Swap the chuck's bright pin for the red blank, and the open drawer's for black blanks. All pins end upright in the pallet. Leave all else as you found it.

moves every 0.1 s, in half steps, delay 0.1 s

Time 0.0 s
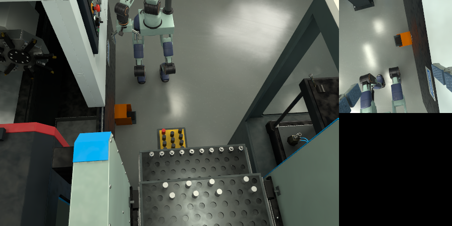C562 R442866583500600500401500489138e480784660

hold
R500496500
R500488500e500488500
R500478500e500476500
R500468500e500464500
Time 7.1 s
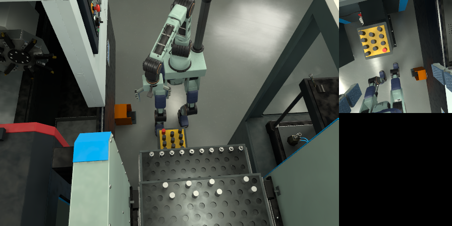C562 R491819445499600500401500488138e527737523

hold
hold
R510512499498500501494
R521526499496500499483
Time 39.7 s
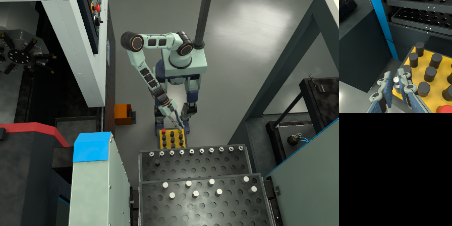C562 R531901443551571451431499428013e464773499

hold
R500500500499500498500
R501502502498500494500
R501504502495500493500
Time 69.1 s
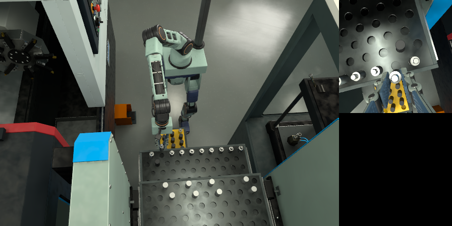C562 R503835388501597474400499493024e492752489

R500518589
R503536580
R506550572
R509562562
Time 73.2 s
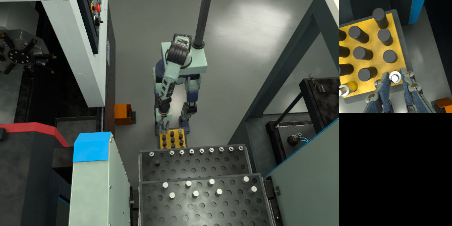C562 R507912441501597474400499493024e520759469

R500502500
R502504499
hold
R500500500
hold
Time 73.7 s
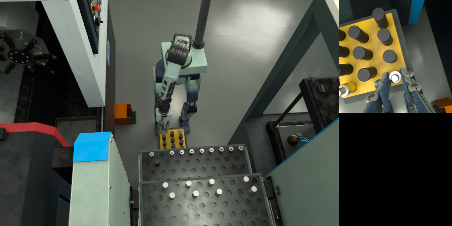C562 R507913441501597474400499493024e521760469

hold
hold
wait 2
R501500497500500500515
R501500497500500500514
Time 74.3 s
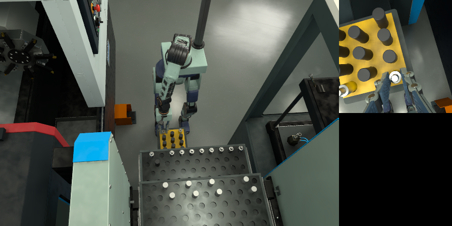C562 R507913441501597474400499493024e520760469

hold
hold
R499496503
R499488503
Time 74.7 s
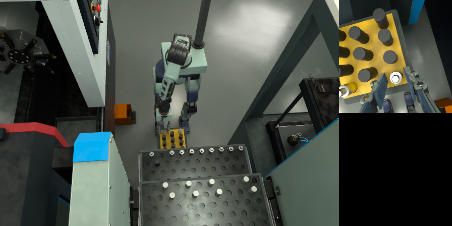C562 R507913441501597474400499493038e520760469

R501476502
R500464500
R500460494500500500505
R502462480
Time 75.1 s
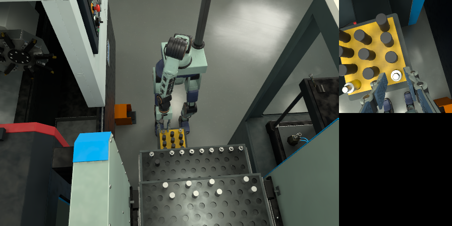C562 R507906441501597474400499493038e518755474

R503474465
R501490449499500498497
R502512453
R501532474
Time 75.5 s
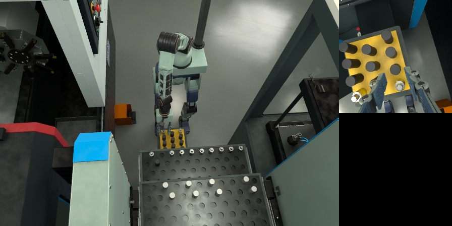C562 R507902433501597474400500493040e509752479

R503542490500500500500
R501536497
R499526498
R497516499
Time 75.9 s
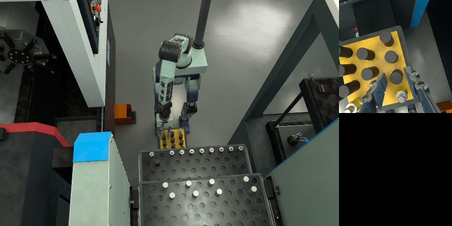C562 R508910431502597474400500493040e512758472

R500510500
hold
R500500500
hold
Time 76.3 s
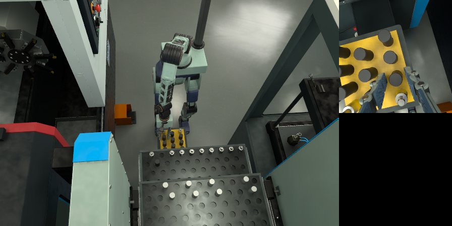C562 R507912430502597474400500493040e514760470

hold
R500500500500500500474
hold
hold
hold
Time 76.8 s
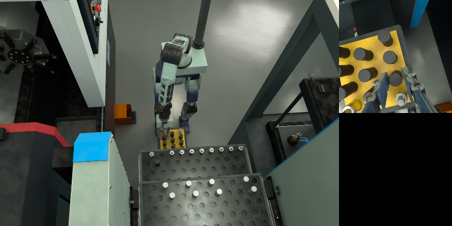C562 R507912430502597474400500493025e514760470

hold
hold
hold
hold
R500490500
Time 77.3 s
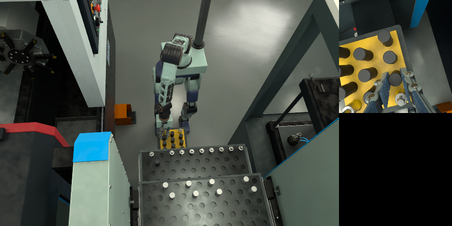C562 R507912430502597474400500493024e514760470

R498478501
R498462501
R499450503
R500436500
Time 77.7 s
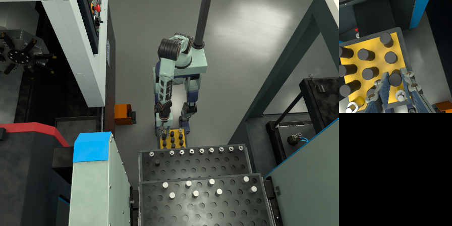C562 R507906431501597474400499493024e511757474

R499426496
R495416487
R492410477e431480581
R492408471
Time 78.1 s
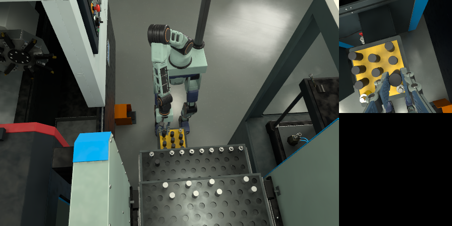C562 R507889429501597474400499493024e498749489

R493410468
R494408464
R491406463
R491406463e496490531
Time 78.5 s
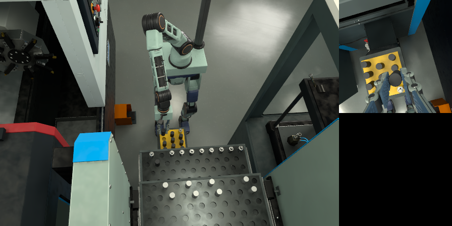C562 R505869422501597475400499493024e492745502

R491404463
R491406463
R493406462
R492412458
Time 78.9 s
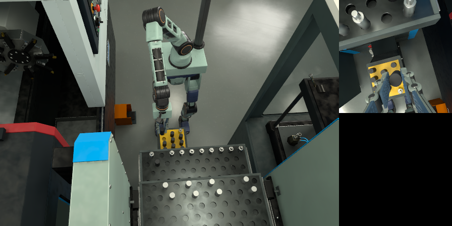C562 R503849414502597474400500493024e492742508

R492422452e495508485
R491440439
R494456428
R498472416
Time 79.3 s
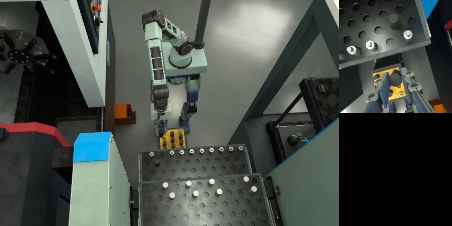C562 R501833402502597475400500493024e491743505

R500486411
R502506421
R503522437
R501536461
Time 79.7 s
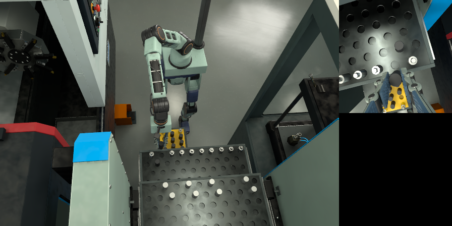C562 R502832385502597475400500493024e491753489

R500546483e489522481
R499544496
R498536501
R501524502
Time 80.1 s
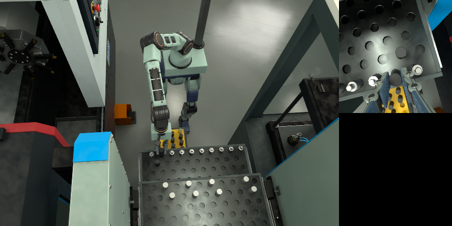C562 R502841381502597474400500493024e490758484

R503514501
hold
R500500500
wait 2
R502498499
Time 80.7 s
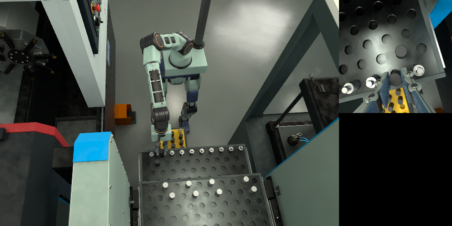C562 R502844381502597474400500493024e490759483

R506498498
R506500498
hold
R501502502
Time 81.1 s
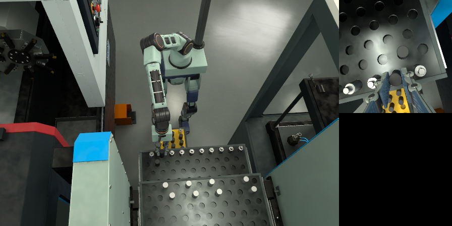C562 R503845381501597474400500493024e490759483

R501504502
R500506500
R500506500
R500506500
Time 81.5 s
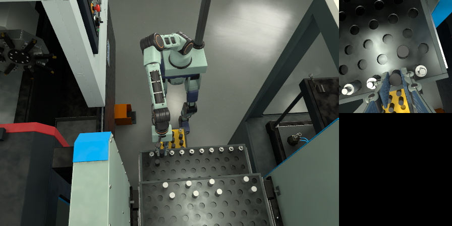C562 R503846381502597474400500493024e490759483

R500506500
R500506500
R500506500
R500504500
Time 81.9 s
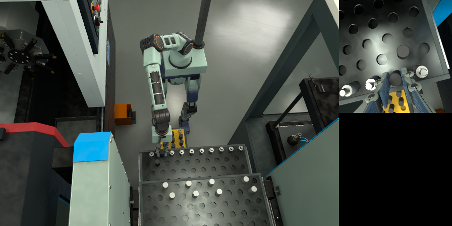C562 R503848380502597474400500493024e490760482

R501502502
R501502502
hold
R500502500
hold
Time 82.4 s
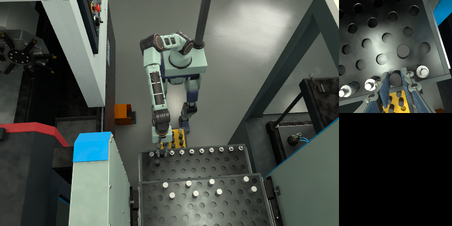C562 R503848381502597474400500493024e490760482

hold
R500502500500500500514
hold
hold
hold
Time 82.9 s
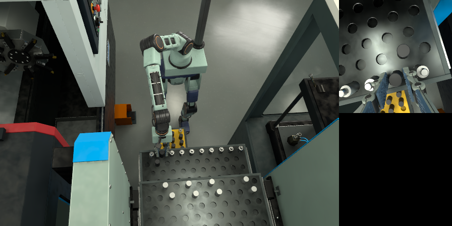C562 R503849381502597474400500493038e490760482

R500496500
R500486500
R500472500
R500460500
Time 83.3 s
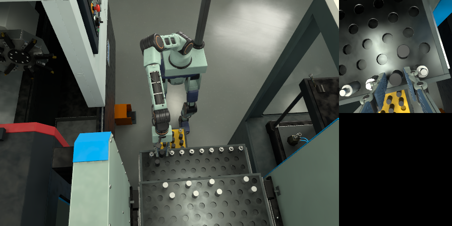C562 R503847381502597474400500493038e490760482

R511460500500500500504
R529470505
R547484507
R560500507e520492495
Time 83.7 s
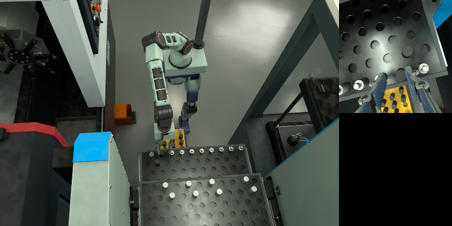C562 R507839381502597474400500493042e492757484

R553520505
R529536503
R509542501
R502538499502500499503
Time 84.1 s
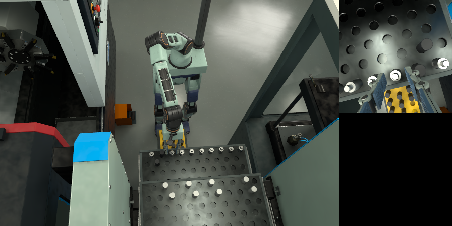C562 R516844382501597474400499493042e495756483

R499528498
R499518498500500500497
R500508500
hold
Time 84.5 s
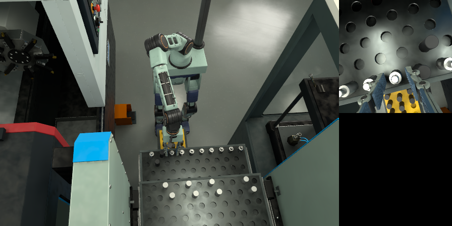C562 R516850382501597475400500493040e495758481

R500500500
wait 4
R500500500500500500475
hold
hold
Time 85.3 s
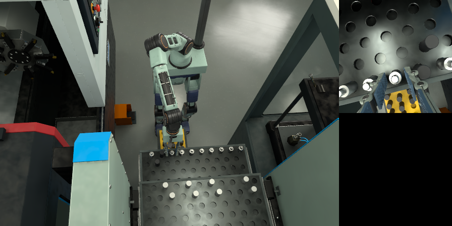C562 R516850382501597475400500493036e495758481

hold
hold
hold
hold
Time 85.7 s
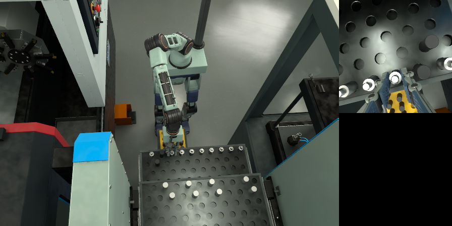C562 R516850382501597475400500493024e495758481

hold
R500496500
R500492500
R500486500
R500484500
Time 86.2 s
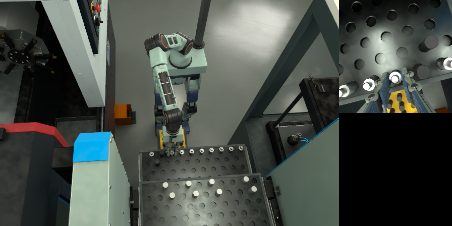C562 R516849382501597475400500493024e495758481

R501478502
R501472502
R499460503
R498450505e498488513
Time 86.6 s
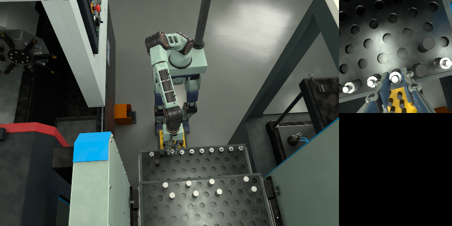C562 R516844382501597475400500493024e496756482

R497452520
R495466540
R493484566
R490502586
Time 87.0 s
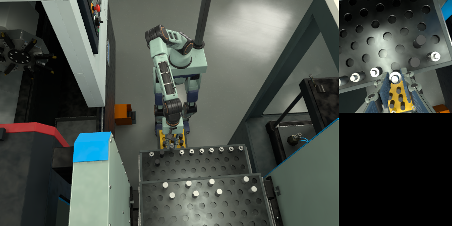C562 R515835388501597474400500493024e496751488

R489520589
R487532579e498472556
R490548567
R491562558
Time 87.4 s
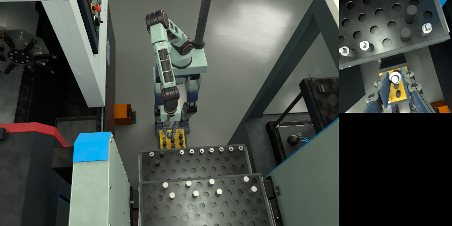C562 R512841406501596474400499493024e496742503

R492576549
R490584544e489508498
R490590544
R489588542
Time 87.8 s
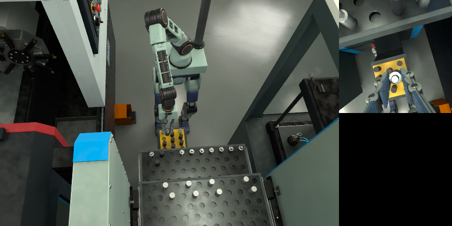C562 R510858417501597474400500493024e494742506

R494586542
R494584542
R492584539e501516466
R493586534
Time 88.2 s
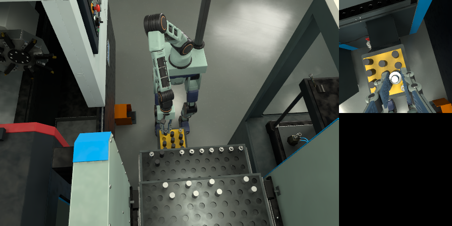C562 R509877426502597474400500493024e494744501

R494588525
R498586518501500502500
R499576509
R498562501
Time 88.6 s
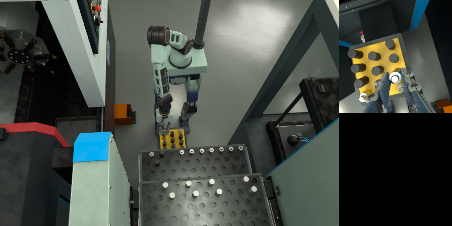C562 R508897431502597474400500493024e498750488

R499550498
R500536500
R498522501
R498512501e531508481
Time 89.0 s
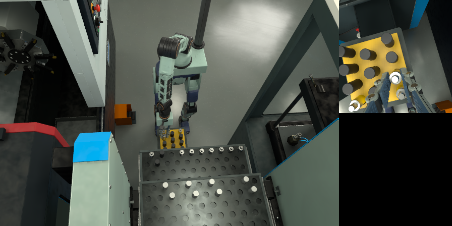C562 R508907431501597475400500493024e510756475

hold
hold
R498498501
hold
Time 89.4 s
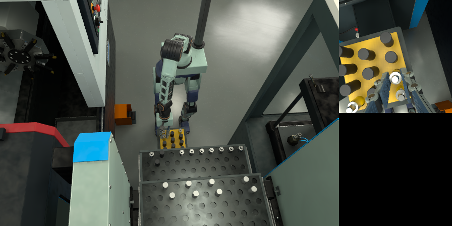C562 R507908431501597475400499493024e514757473

hold
R498500501
hold
R497502499
R499504498
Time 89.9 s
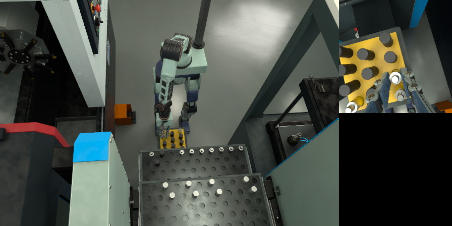C562 R507908431501597475400499493024e514757473

R500504500
R500504500
R501506502
R500498500
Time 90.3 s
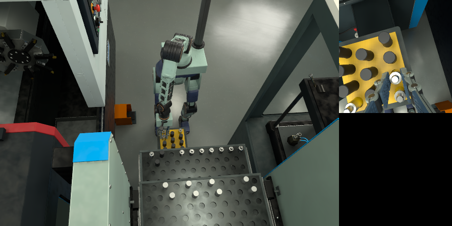C562 R507909431501597474400499493024e514758472

hold
hold
hold
hold
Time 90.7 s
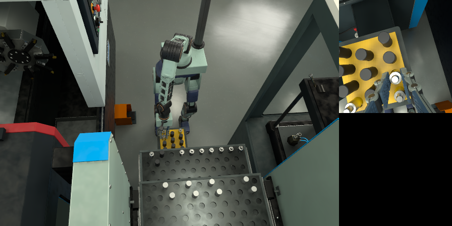C562 R507909431501597475400499493024e514758472

hold
hold
R503498501
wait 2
R502500499
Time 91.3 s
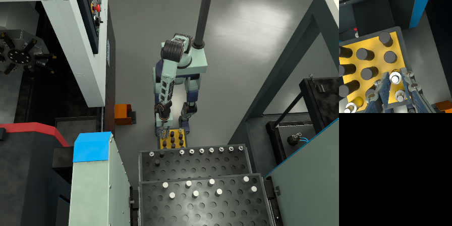C562 R507909431501597475400499493024e515758472

hold
R502502499
R500506500
R500508500
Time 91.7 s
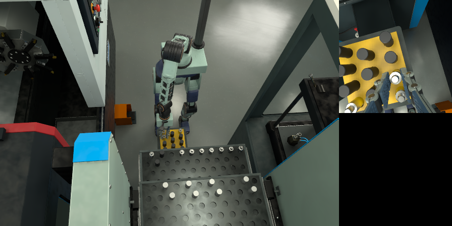C562 R508909431501597475400499493024e515758471

R500508500
R501510502
R500510500
R500508500
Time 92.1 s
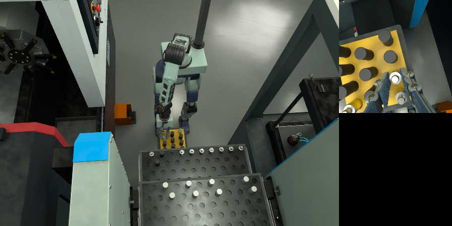C562 R507912431501597475400499493024e517760469

R501506502
R501504502
R500502500
R500498500
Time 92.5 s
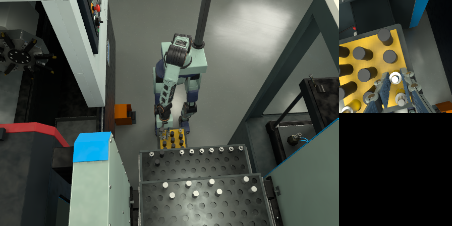C562 R508913431501597475400499493024e519761468

hold
hold
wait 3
R500500500500500500515
R498500501500500500511
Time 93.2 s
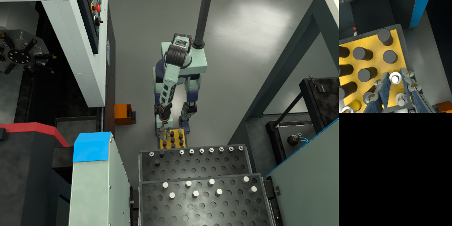C562 R508913431501597475400499493024e519761468

hold
hold
hold
R500494500
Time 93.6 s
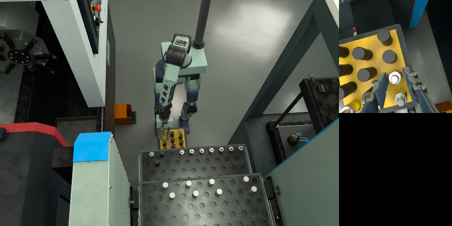C562 R507913431501597475400499493035e518761468

R500486500500500500503
R500474500
R501464497
R501462491
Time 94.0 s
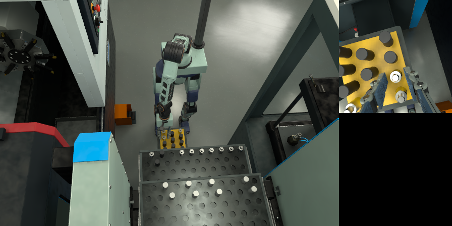C562 R507909431501597475400499493038e516758471

R500466481
R498478465
R497496450499498498500
R499518456
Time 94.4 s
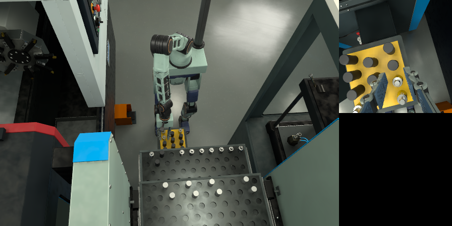C562 R507902425501597475400499493038e501755479

R500534477
R502538493
R503534497
R501524497
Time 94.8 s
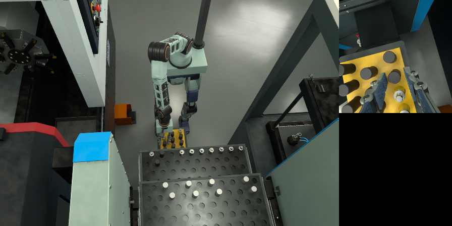C562 R507909420502597475400500492038e498762474

R500514500
R500506500
R500502500
hold
